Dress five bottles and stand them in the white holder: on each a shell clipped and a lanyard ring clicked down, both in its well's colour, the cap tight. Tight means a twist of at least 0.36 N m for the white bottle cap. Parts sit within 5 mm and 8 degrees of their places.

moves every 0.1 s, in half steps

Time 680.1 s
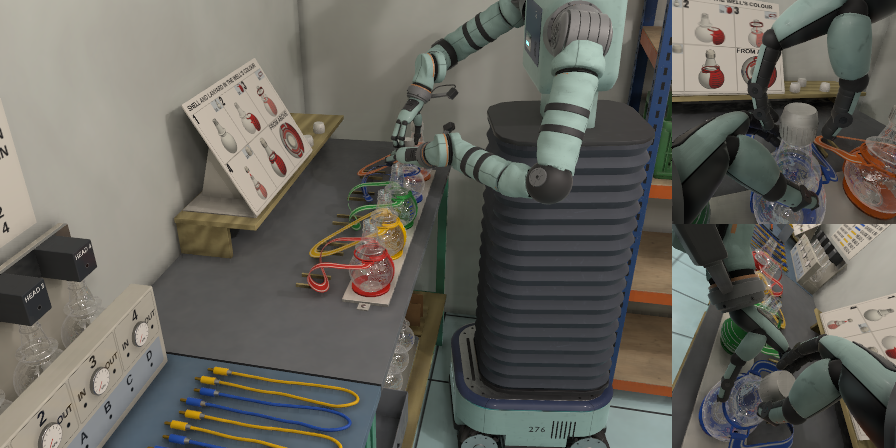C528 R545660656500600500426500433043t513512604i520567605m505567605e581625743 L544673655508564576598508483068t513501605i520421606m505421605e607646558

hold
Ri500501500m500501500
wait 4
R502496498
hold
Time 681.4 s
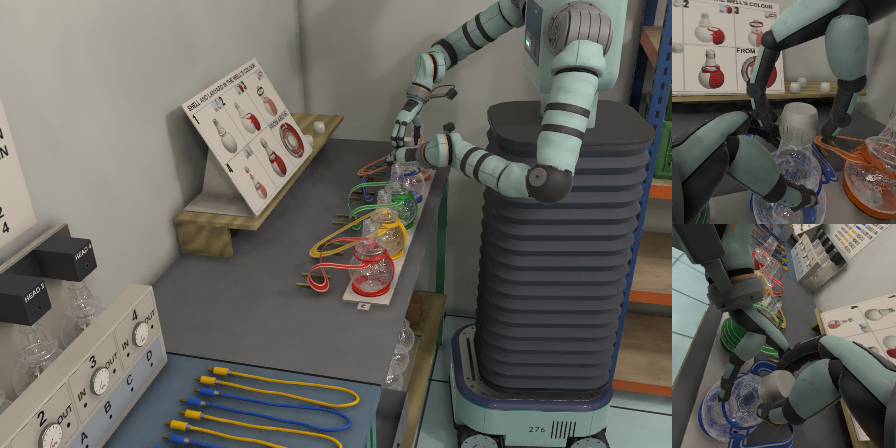C528 R544661656501600500426500432041t513512604i520566605m506566605e580624743 L544673655507564576598508483062t513498604i520423605m505424605e607646558

Rt500504500i500495500m500495500 Lt500494500i500505500m501505500
Rt500504500i500495500m500495500 Lt500494500i500506500m501500500
Ri500495500m500495500 Lt500499500i500504500
Rt500504500i500496500m500495500 Li500505500
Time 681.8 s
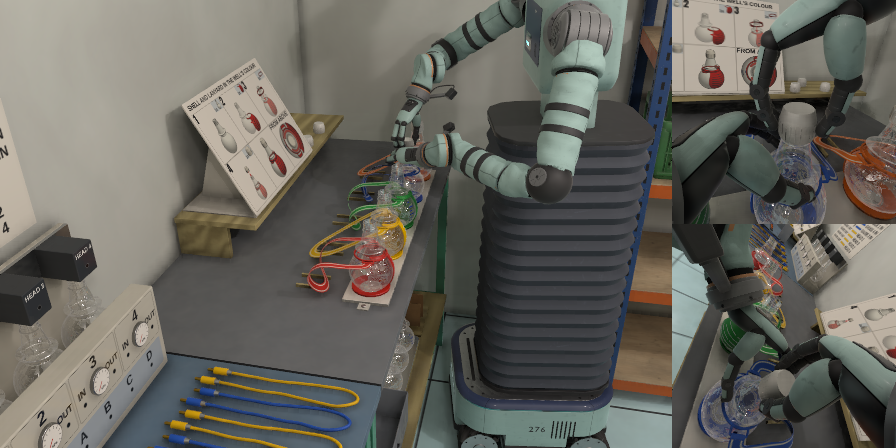C528 R544661656501600500426500432033t513516604i520561605m505562605e580624743 L544673655507564576598508483057t513496604i520428605m506424605e607646558

R502498500500504500500t500499500i500496500m500501500 Li500505500
R502498500500518500500i500495500m500501500
R502498500500532500500t501516497i499494499m500492498 Li500505500
R502496500500540502500t503532489i498488496m499484494 Li500505500
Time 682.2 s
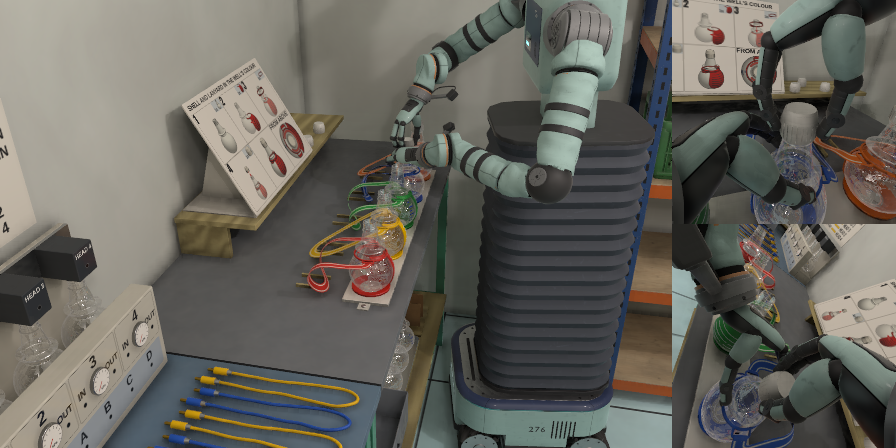C528 R544661656501600500418501443031t512516604i520558605m506561605e581626741 L544673655507564576598508483055t513497604i520434605m506424605e607646558

R502496500500538502500t503530490m499486495 Li500505500
R502496500500522500500i499488496 Lt500498500i501500500
Rt503529490i499487496m500485494 Lt501481499i499507499m499508499
Rt503531489i498486496m500484494 Lt502464494i498515497m499517498
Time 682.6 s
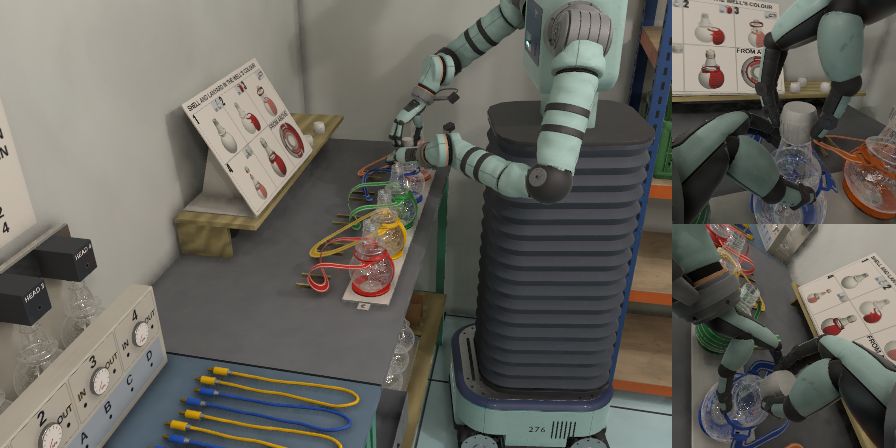C528 R544661656501600499409500458028t513519604i520558605m505560605e582629738 L544673655508564576598508483053t513496604i520435605m506425605e607646558

Rt504533487i498484495m500482493 Lt504454487i497522494m499523495
Rt504537484i498483494m499481492 Li498521494
Rt505540481i498481493m499479491 Lt503457483i498525492m499524493
R502496500500504500500 Lm499524494
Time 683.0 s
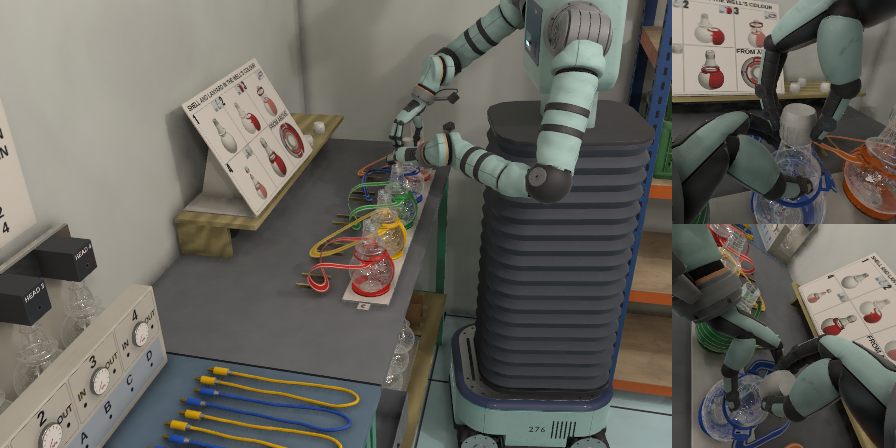C528 R544661656501600500409500458027t513519604i521557605m506560605e582629738 L544673655508564576598508483044t515489605i520437605m505428605e606646558

R502496500500514500500t505539481
R502496502500524500500
R500496502500530500500
R500496500502530500500
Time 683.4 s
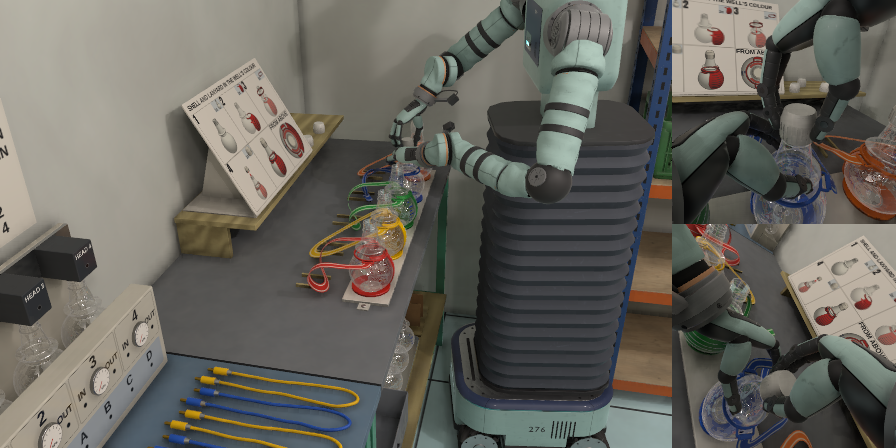C528 R544661656501600499405501470027t510519604i522557605m508561605e583632734 L544673655508564576598508483043t515489605i520438605m506428605e606646558

R502496500502530502500t509539481m497478490
R502496502500530502500
R500496502500518500500t513539481m496477490
hold
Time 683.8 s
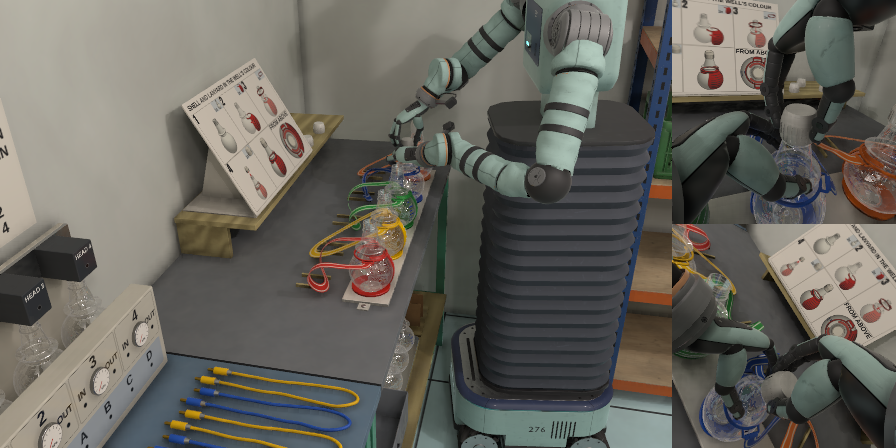C528 R544661656500600499400500491026t506519604i522555604m509561605e585636728 L544673655508564576598508483043t514489605i520437605m506428605e606646558

Rt516539480m496476489
hold
hold
R502496502500512500500t516540480
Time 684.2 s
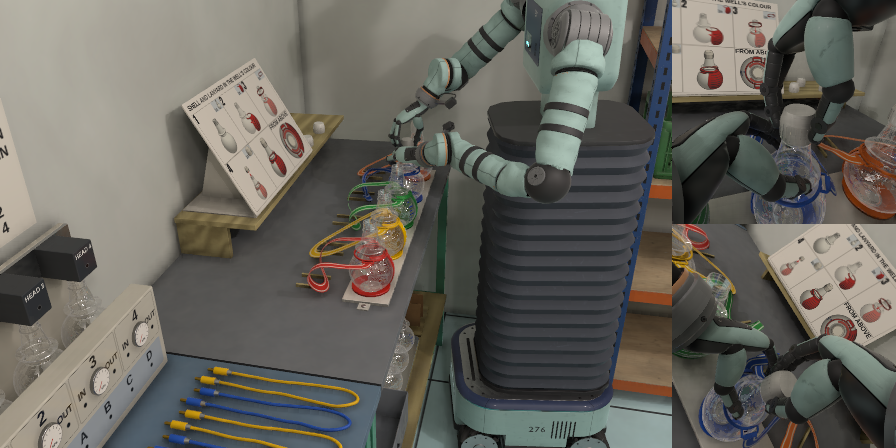C528 R544661656500600500400500491026t508519604i522555604m510561605e585636728 L544673655508564576598508482043t513489605i520437606m506428605e606646558

R502496502500522500500
R502496502500524500500
R502496502500524500500t517541479m493476488
hold
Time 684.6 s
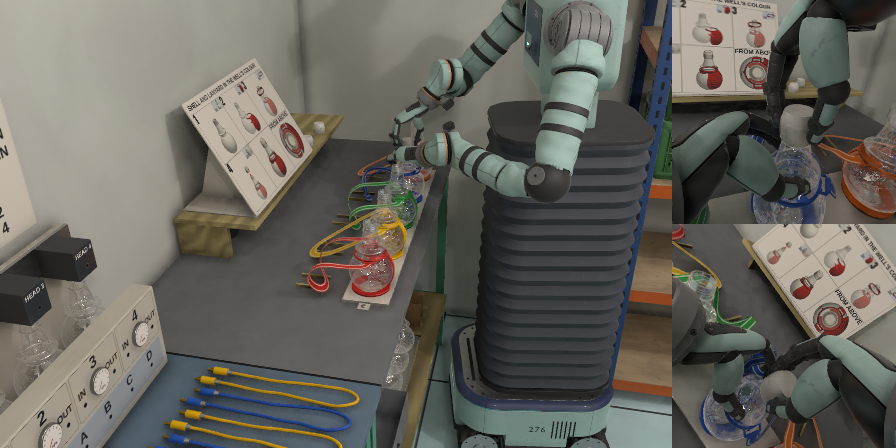C528 R544661656501600499400501507026t506519604i523555604m511561605e588640723 L544673655509564576598508482043t512489605i521437606m506428605e605645557

Rt520541478m494475488
R500496504502504500500
Ri495483493m497476489
R500496502500504500500
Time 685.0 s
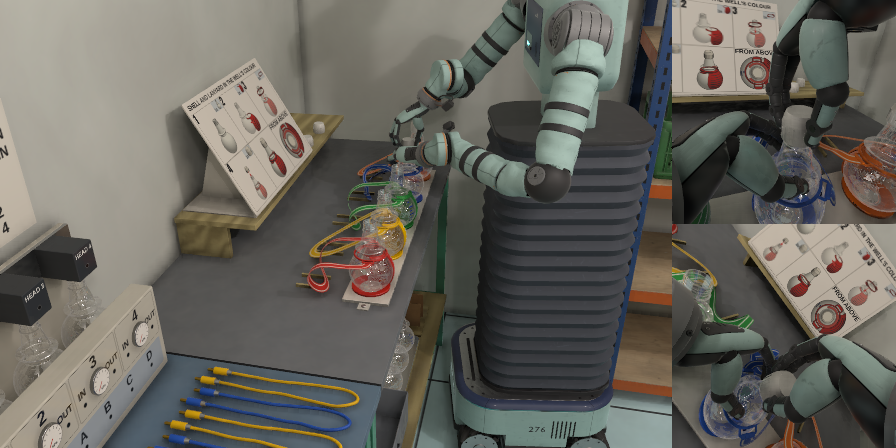C528 R544661656500600500400500508027t510519604i522556604m507561605e588640722 L544673655509564576598508482040t511487604i521439606m506430606e605645557

hold
Rt517541478m500478490
hold
hold
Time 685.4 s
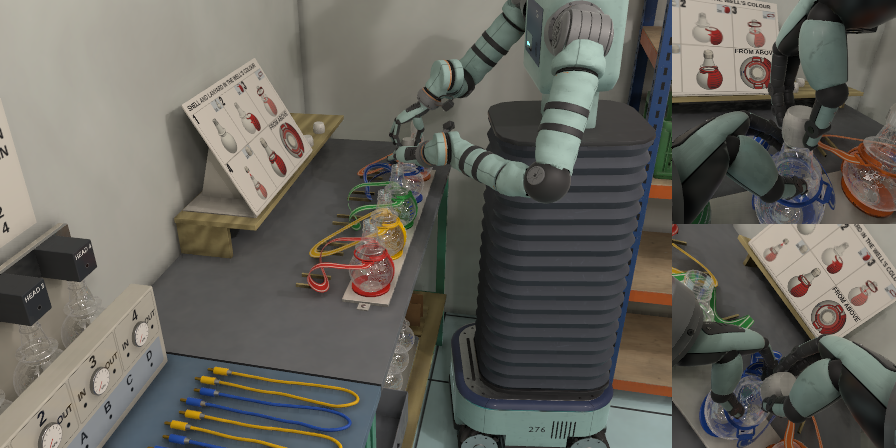C528 R544661656500600500400500508027t512518604i519556605m504560605e588640722 L544672655509564576598508482040t510487604i521439606m506430606e605645557

Rt512531488i499487496m500485494 Lt507460485i497522493m499521493
R502494502t494504499i500498500m500496499 L500502500t504472493i498512497m499513496
Rt486470512i501510503m500509503 Lt502495500i499490501m499497500
Rt487469511i501511502m500509502 Lt501511500i499479501m499488501
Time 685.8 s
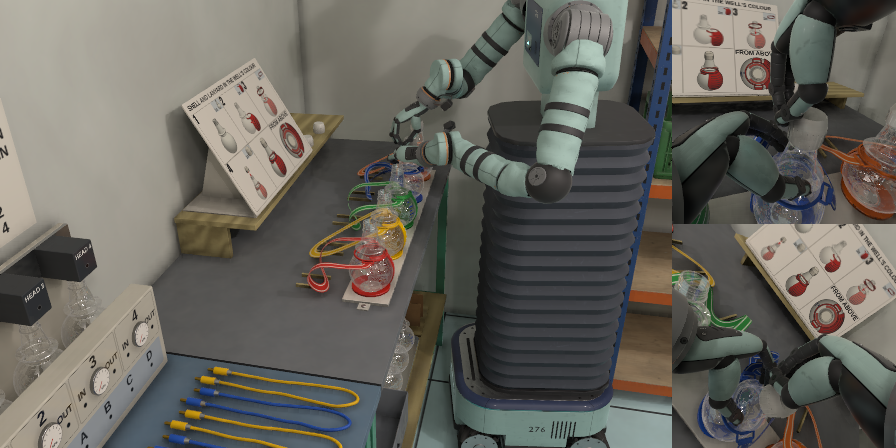C528 R544660656500600500400500510002t523539598i518551603m503556604e588640721 L544672655508564577598509483041t513489605i521440605m507432604e606646558

Rt490477506i501508501m500507501 Lt499514500i500477500m499486501
Rt495487501i500505500m500505500 Lt497516499i500484499m499489500
R502496502t497488500i500507501m500507500 L502496500t497512498i500495499m499496500
R502490502t499488500i500513501m501512500e494496502 L502490498
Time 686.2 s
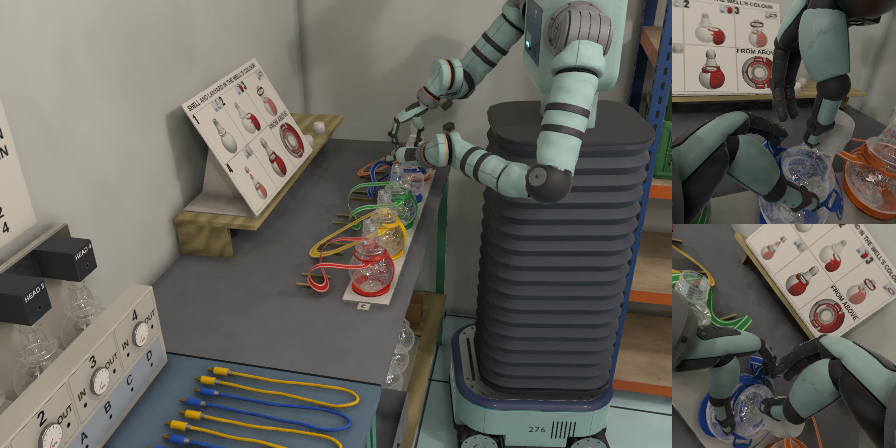C528 R544660656501600500400501510035t513514604i519560604m503564605e589641721 L544673655508564576598508483073t513504604i520418605m506419605e606646558

R504482500t500489500i501514501m501512500 L502480492t499500500
R504474500t501494500i501509500m502507500 L501470488t500496501
R502468500i501504500m501502500 L501462484
R502464500e490492493 L501456482
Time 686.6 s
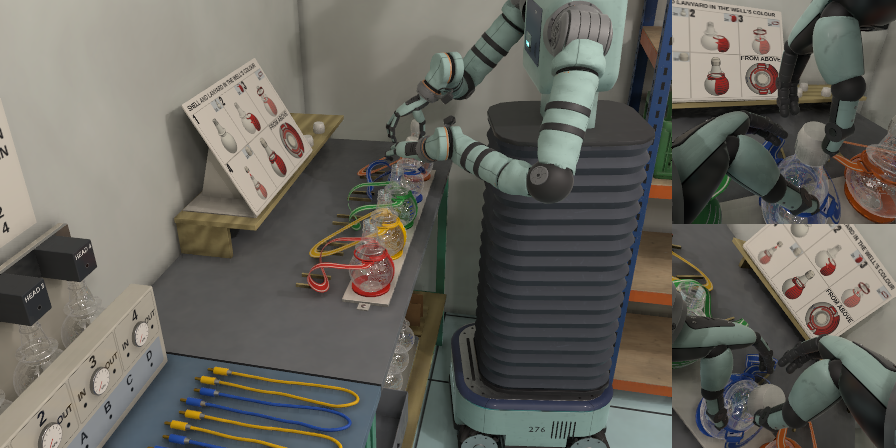C528 R544655656501600500400501510056t513505604i520573605m505574605e588641719 L544667652507564576598508483071t512503604i520419605m505419605e606644554

R502470500i500501500e484486499 L499448482
R502474502500498500500e484484503 L499444486
R499464510498492500500t500501500e471472522 L501440492
R499454522494482500500e467464544 L504440504
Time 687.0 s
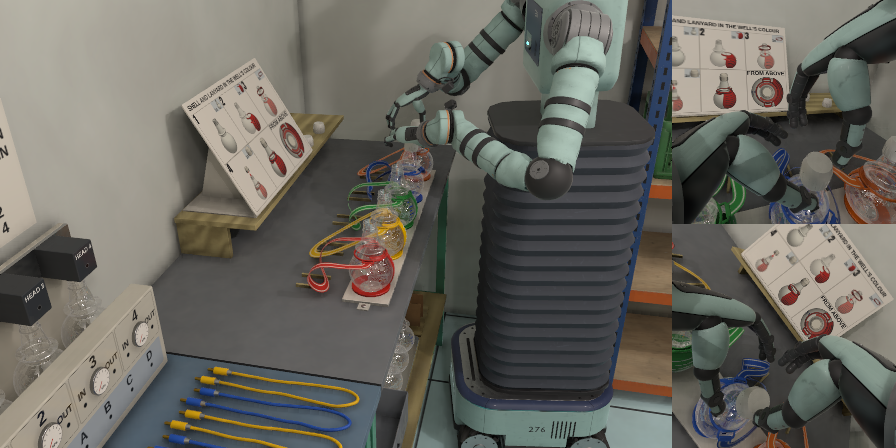C528 R544648656500600499400500507057t513504604i520573605m505574605e583636721 L543655648507564576598508484070t512502605i520419605m505419605e603639550

R501464550494468500500 L512456529
R505478578494452500500 L519474553500500498500
R516486591498442500500 L528498570500498498500
R528490590502440502500 L533516580500498498500
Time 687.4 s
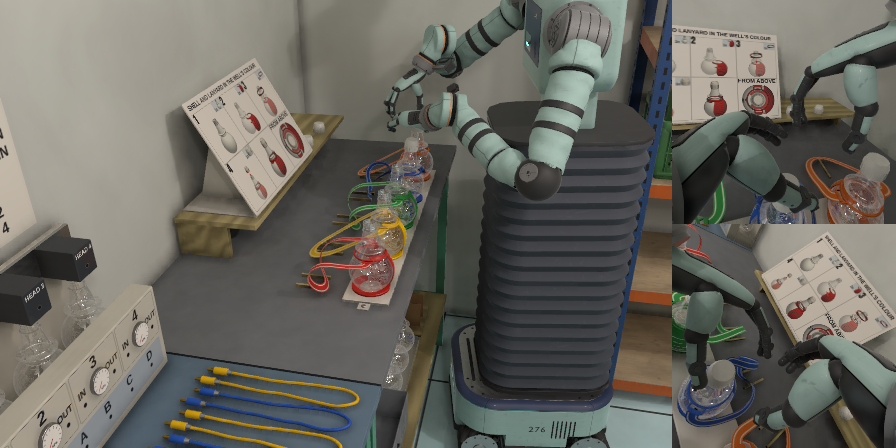C528 R544643668501600496402500479056t513505604i520574605m505574605e586629745 L546650656508564577598507484070t512502605i520419605m505419605e601645559

R537490578502442502500 L531518576498498498500
R538492568502446502500 L528514568498498500500
R531500556504452500500 L520520557500498502500
R521508543504456500500e551486545 L515528549502498504500e515516547
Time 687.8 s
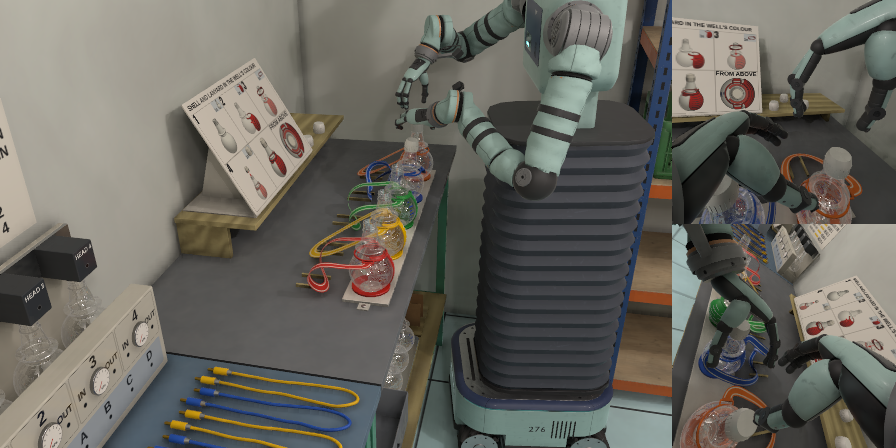C528 R552642687500600499423499437056t513505604i520574605m505574605e599624765 L552655674507565576599507485070t512502605i520419605m505419605e605652574

R514516531502462500500e542498527 L509532541
R509524521500470498500 L506536532500498502500
R505530510500478498500 L504538526
R504530502502488500500 L505534520
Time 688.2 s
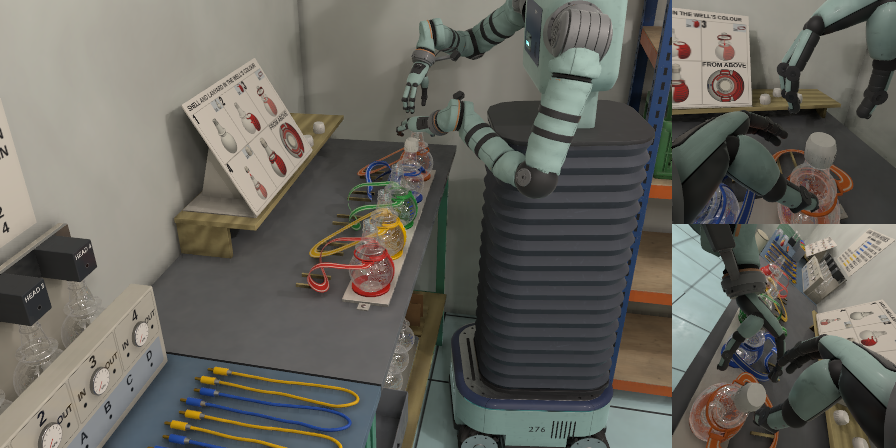C528 R554648692501600500440500420056t513505604i520574605m505574605e607624769 L553664683505564576599508487070t512502605i520419605m505419605e608655582

R502518498502496500500 L503520510
R502502496500498500500
hold
hold
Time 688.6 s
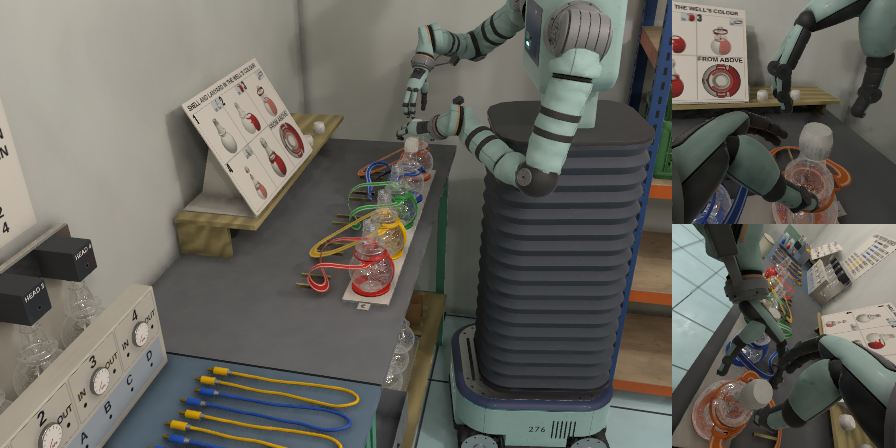C528 R554650692500600500442500419056t513505604i520574605m505574605e608625768 L553666684505564576599509487070t512502605i520419605m505419605e608655583

R502498498
hold
hold
R502498496 L502496496
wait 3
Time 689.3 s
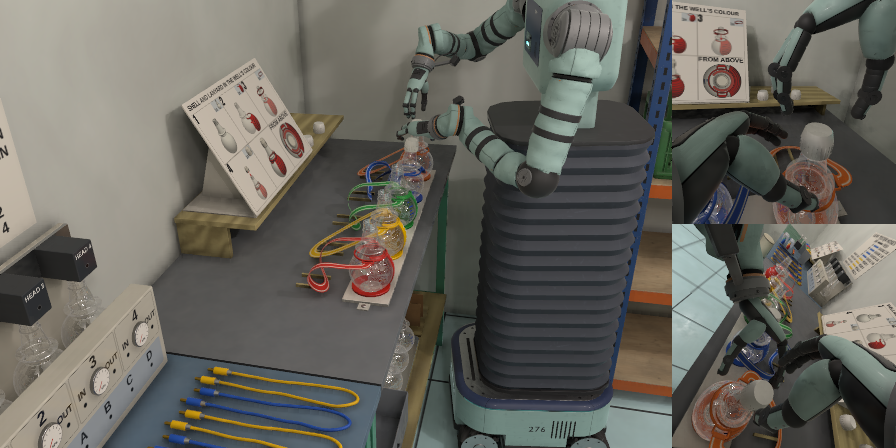C528 R554650692501600500442500419056t513505604i520574605m505574605e608625768 L554666684505564576599508487070t512502605i520419605m505419605e608655583

R502512498500510500500t500505500i500495500m501495500 L501508508i500501500
R502526498500518500500 L501518518t501488501i500506501m500506500
R502528498500522500500t500502500i500499500m501500500 L503518518t500499500i500502500m500502500
R502526498500522500500t500512500i500495500m500495500 L503516516t501490501i500505501m500505500
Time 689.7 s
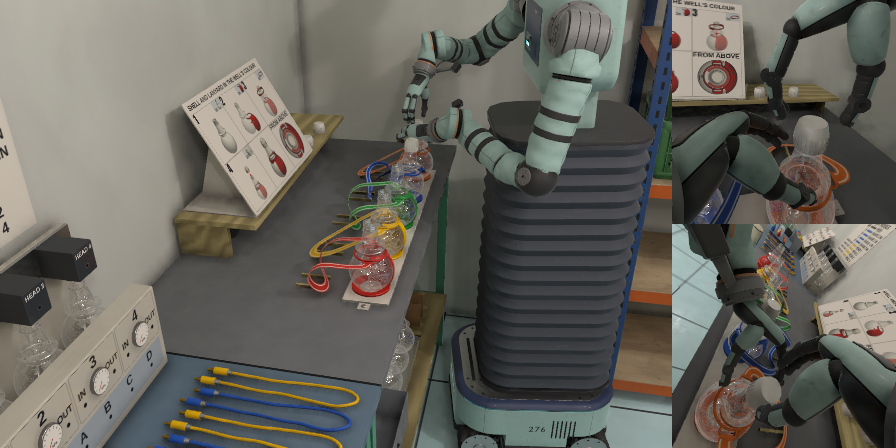C528 R554655692501600500433500426049t513509604i520570605m506570605e611629766 L553670687505564576599509487061t513496605i520423606m505423606e609655586

R502522496502516502500t500501500i500499500m500498500 L503514514t500504499i500498499m500499499
R502518496502512502500t500510499i500494499m499494499 L503510512m500499500
R502512498t500496500i500501500m499500500 L501508508
R502508498m500501500 L502504504i500499500
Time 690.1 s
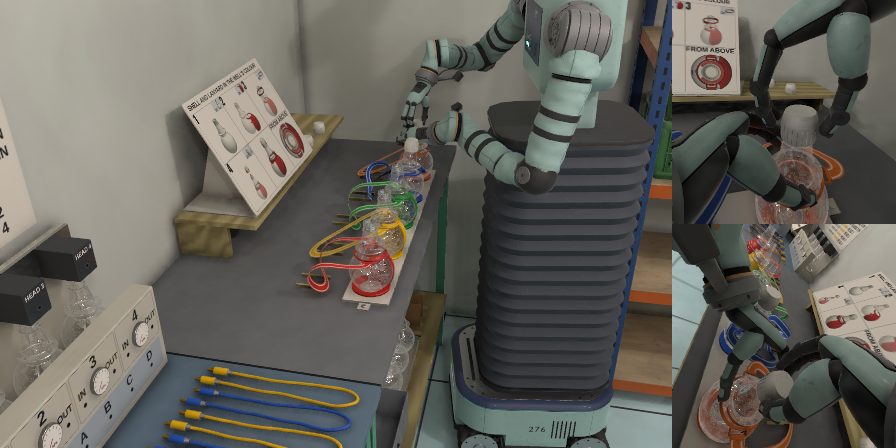C528 R554660691500600500426500433038t513515604i520566605m505567605e613633764 L554673690505564576599508487065t513499605i520422605m505422605e609656588

R502504498500500500500 L502500502
hold
hold
hold
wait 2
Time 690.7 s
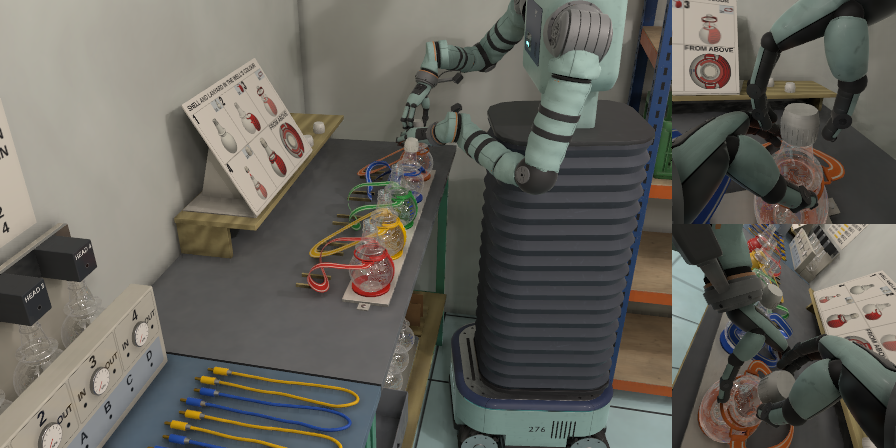C528 R554661691500600500426500433046t513510604i520568605m506568605e614633764 L554673691505564576599508487066t513500604i520421605m505422605e609656589

R502494498
hold
hold
hold
R502498498500502500500t500506500i500495500m500495500 Lt500494500i500505500m500505500
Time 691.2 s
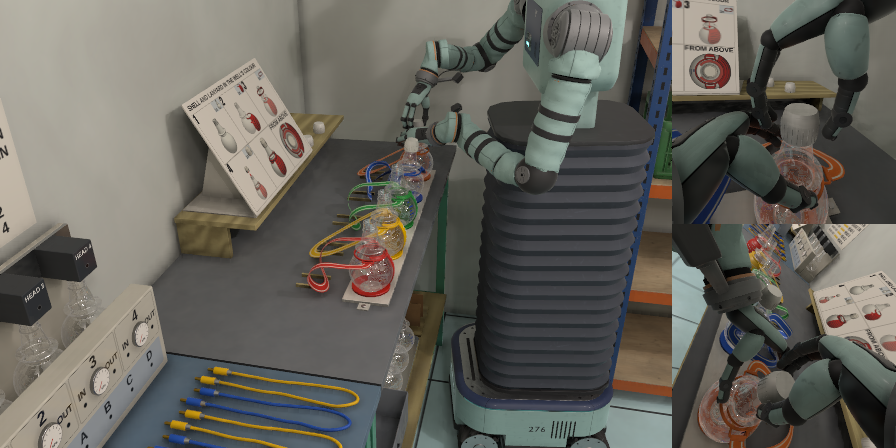C528 R554661691500600500426500433046t513510604i520568605m506568605e614633764 L554673691505564576599508487066t513500604i520421605m505422605e609656589

R502498498500504500500
Ri500495500 Li500505500
R502496498t500504500i500495500m500496500 Lt500499500i500505500m500500499
Rt500504500i500495500m500496500 Li500505500
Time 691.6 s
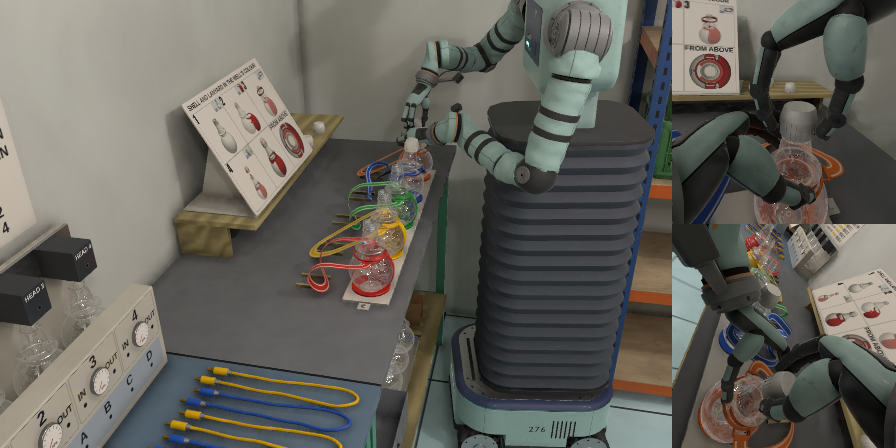C528 R554661691500600500425500434034t513516604i520562605m506563605e614633764 L554673691505564576599508487058t513497604i520428605m505425605e609656589

Ri500495500m500496500 Li500505500
Rt500499500i500495500m500501500 Li500505500
Ri500495500 Li500505500m500500501
Ri500494500 Li500505500
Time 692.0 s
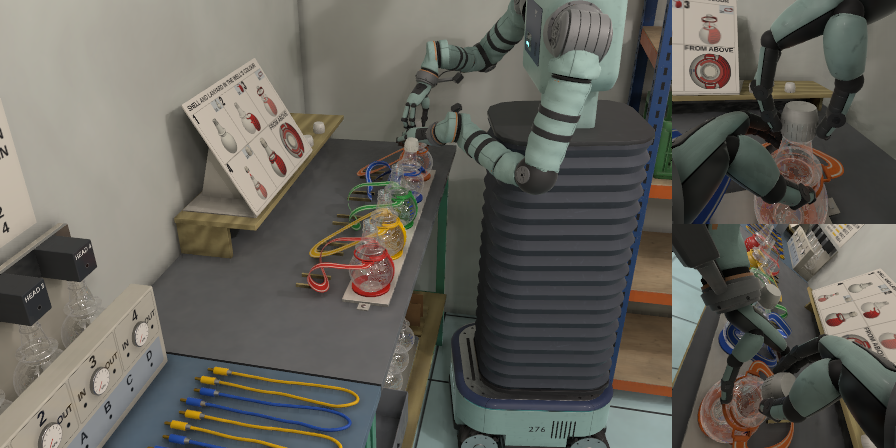C528 R554661691500600500425500434032t513515605i520557606m506563605e614633764 L554673691505564576599508487055t513497604i520434605m505424605e609656589

Rt501517496i499493498m500492498 Li500505500
Rt503531491i498489496m499485496 Lt500492501i500503500m500504500
R502496498500502500500t502524494i499492497m499489497 Lt501474497i499511498m500512498
R502496498500514500500t502523493i499490497m499490497e507512488 Lt503459490i498519495m500520496
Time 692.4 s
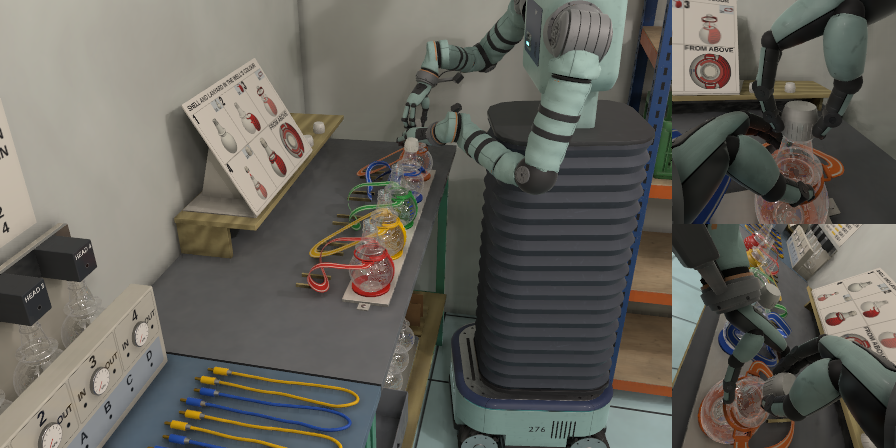C528 R554661691501600500424500436026t513520604i520555605m505561605e614633764 L554673691505564576599508487050t513493605i520435606m505426605e609656589

R502496498500526500500t502526491i499488496m500487496 Lt503455487i498522494m500522495
R502496498500532500500t503530488i498486495m500484494 Lt504455485i497525492m499523494
R500496498502536502500t504533486i497485494m499482493 Lt503460484i497525493m499523494
R500496500502536502500t506536483i497484494m499480492
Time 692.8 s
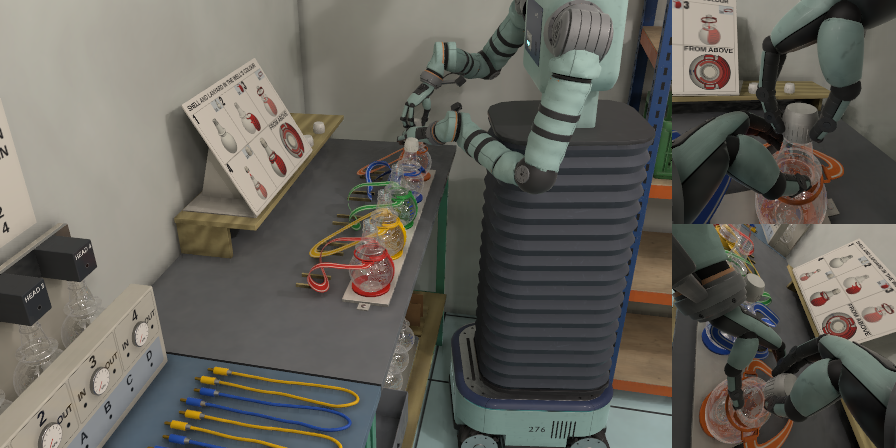C528 R554661691500600500410500456024t509521604i520552604m506561605e616638760 L554673691505564576599508486041t515486605i520436606m506429605e609656589

R500496500500534500500t508538481i497484493m498479491
R500496500500522500500t510538481i498486494
Rt512538481m498478491
hold
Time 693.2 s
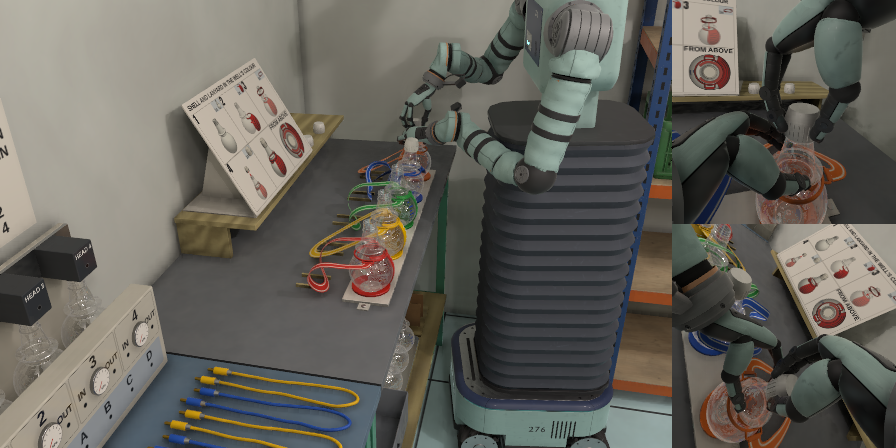C528 R554661691500600499405500468022t508522604i521551604m506562605e617641756 L554673691505564576599508486040t515486605i520436606m507430605e609655589

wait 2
R500496502t513537481m497478490 L504502496
L506502492
L507504490
R498496502 L507504490
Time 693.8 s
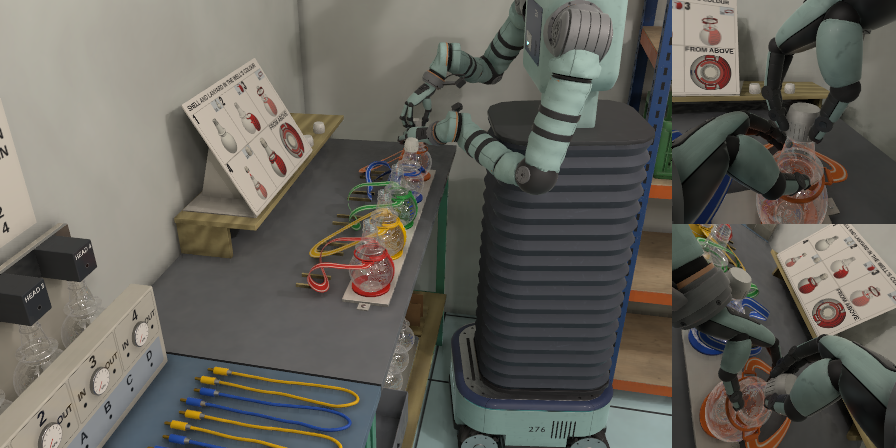C528 R554661691500600499405500468022t511522604i521551604m506561605e617641756 L554673690505564577599509486040t515485605i520436606m507429605e609656588

hold
hold
hold
R502498498500500500500
hold
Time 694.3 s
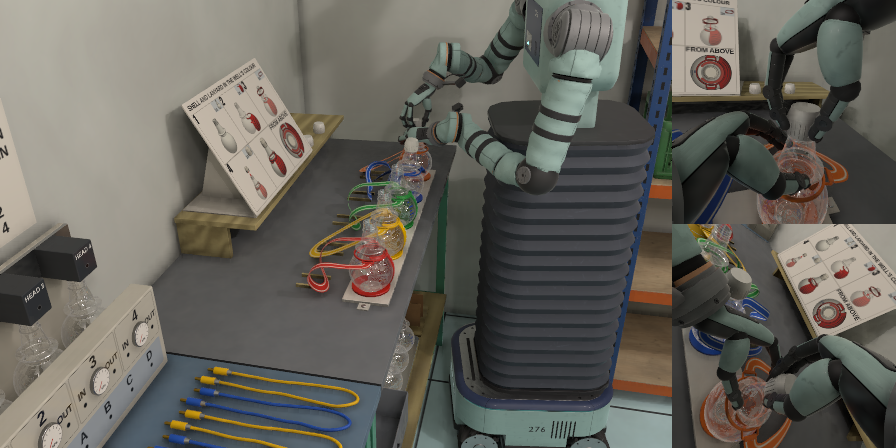C528 R554661691500600499405500468022t512522604i521551604m506561605e617641756 L554673690505564577599509486039t515485604i520436606m508429606e610656588

R500496500
hold
R502498500500500500500
hold
hold
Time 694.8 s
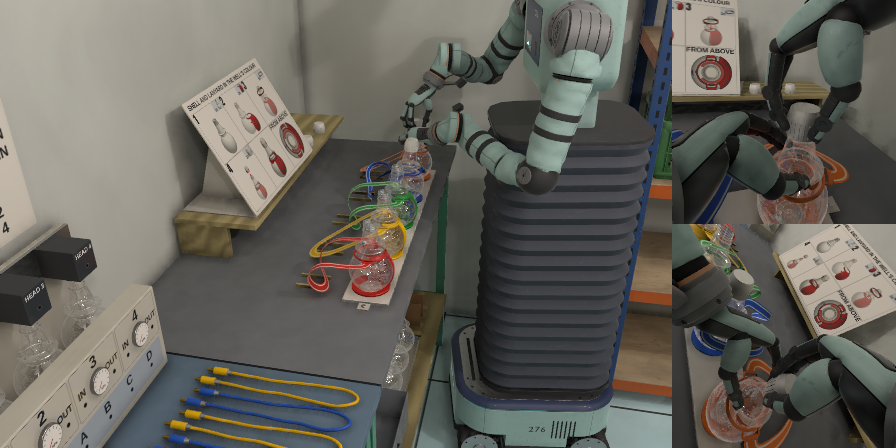C528 R555661691500600499406500467021t513522604i521551604m506561605e617641756 L554673689505564577599509486040t514485604i520436606m508429606e610656587

R500496500
hold
R498496502t505520493i498493498m499488496
R496496506502500500500t499500500i500500501m500499500
Rt500499500i500501500m500501500
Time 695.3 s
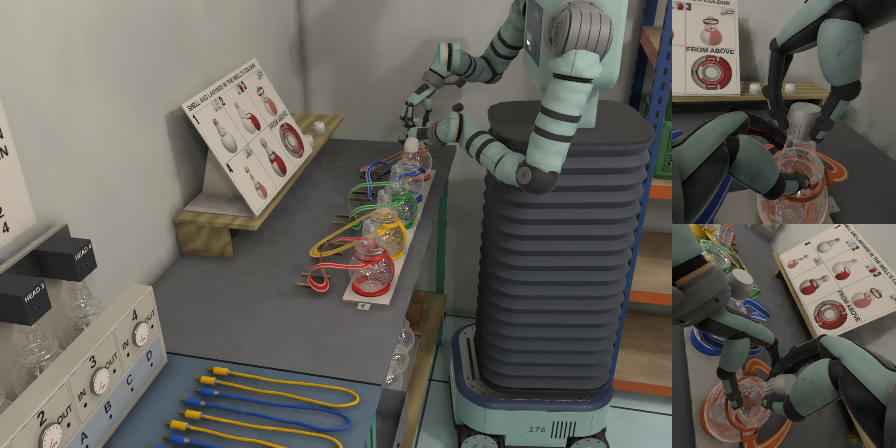C528 R554660691500600499406500466025t513520604i521552605m506562605e617641757 L554673690505564577599509486039t515485604i520436606m508429606e610656588

Rt500499500i500501500m500502500
Ri500502500m500502500
Rt501500500i500503500m500503500
R500498502500486500500t500492500i500512500m500508500
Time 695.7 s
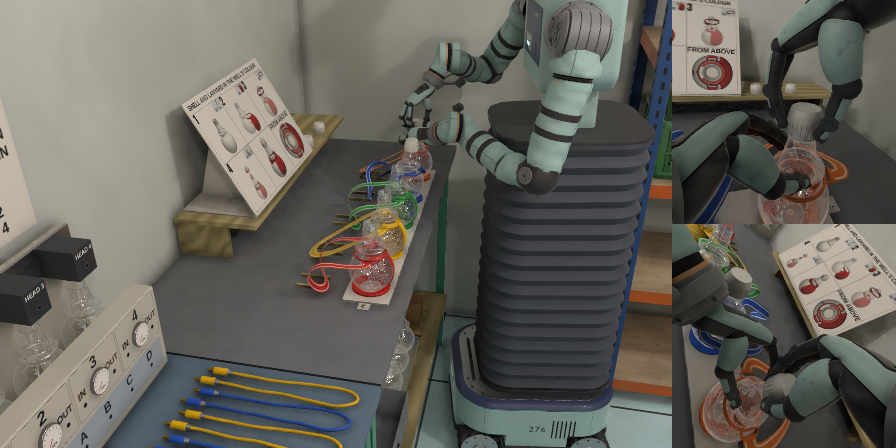C528 R554660691500600500406500467029t513518604i522554605m506564605e617641757 L554673689505564577599509486039t515485604i520436606m507430605e610656588

R500498502500460500500t500487500i500519500m499511500
R500498500500440500500t499486499i499520499m499508500
R502496500500434500500t500494500i498509500m499503500
R502496500500448500500t499500500i498501500m500498500
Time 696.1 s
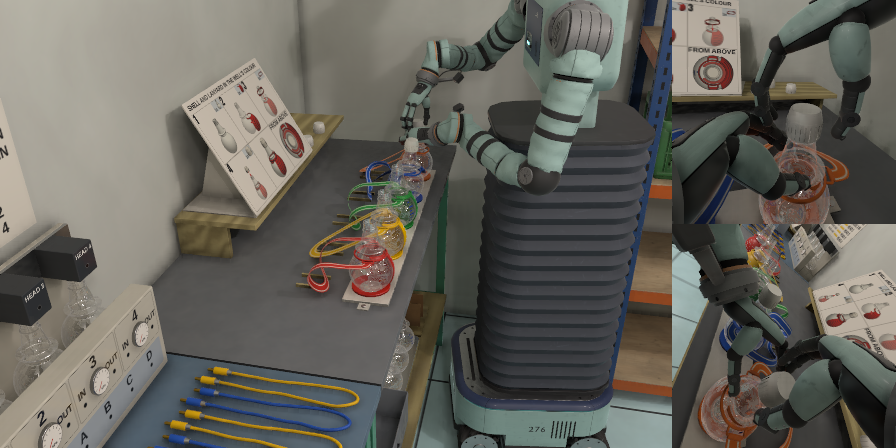C528 R554660692500600501429500430056t513505604i520573604m505574605e614632765 L554673689504564577599509487039t515486605i519437606m507431605e610656587

R500496500498474500500t500503500i499497501m500497500
Rt500502500
hold
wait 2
R500498500
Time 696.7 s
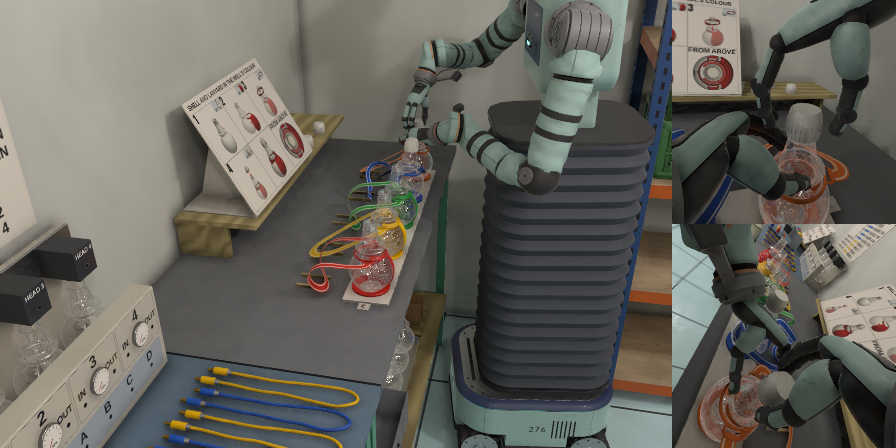C528 R554660692500600500434500425051t513508604i520570605m505571605e613630766 L554673689504564577599509487039t515486605i519438606m507431605e610656587

R500500500
hold
hold
hold
R502498502t500506500i500495500m500495500
